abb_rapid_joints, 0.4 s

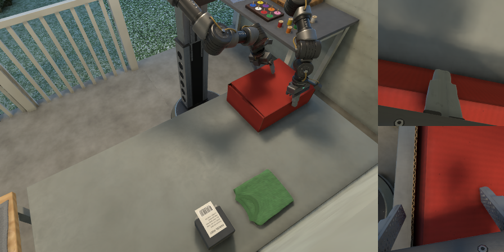R joints 61 -7 -103 82 -50 -37 56, 413 152 917, 22 36 -91, 91 26 32, 100. L joints 70 1 -108 33 -50 -3 -52, 677 124 894, 24 -5 -97, 1 -100 5, 0. Torso joints 928. Base. Camera 1047 -690 1777, -51 27 -82, 52 85 -5
T_ROB_R: MoveAbsJ [61.4,-7.0,-103.1,82.3,-49.8,-36.9,56.1], vmax, fine, tool0;
T_ROB_R: g_MoveTo 100.4;
T_ROB_L: MoveAbsJ [69.9,0.7,-108.0,33.4,-50.5,-3.1,-52.5], vmax, fine, tool0;
T_ROB_L: g_MoveTo 0.0;
Set_torso [928.5];
Set_base [0.0,0.0,0.0];

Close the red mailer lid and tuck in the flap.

T_ROB_R: MoveAbsJ [60.3,-7.1,-103.9,80.7,-48.1,-36.5,54.4], vmax, fine, tool0;
T_ROB_R: g_MoveTo 100.2;
T_ROB_L: MoveAbsJ [69.8,0.7,-108.0,33.5,-50.4,-3.1,-52.5], vmax, fine, tool0;
